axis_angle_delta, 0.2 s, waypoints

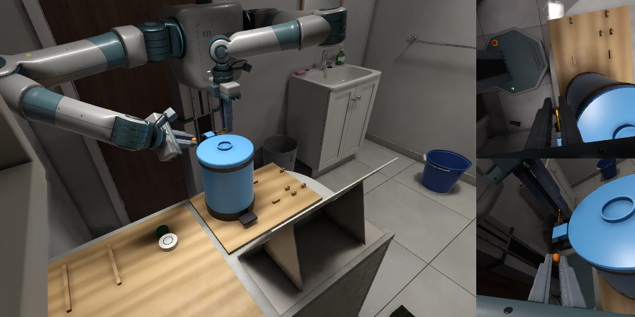R 306 -289 244, -34 77 -54, 76 -12 -64, 13. L 324 -148 247, 0 0 -100, 99 -16 0, 12. Base. Camera 968 -635 655, -64 53 -56, 66 75 -5

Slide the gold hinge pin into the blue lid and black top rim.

right position: 0.0 0.0 0.0; rotation: -0.51 0.83 -0.22 0.2; gripper: 0.0
left position: -0.3 -1.7 0.0; rotation: -0.51 -0.32 0.80 0.4; gripper: 0.0
base: 0.0 0.0 0.0
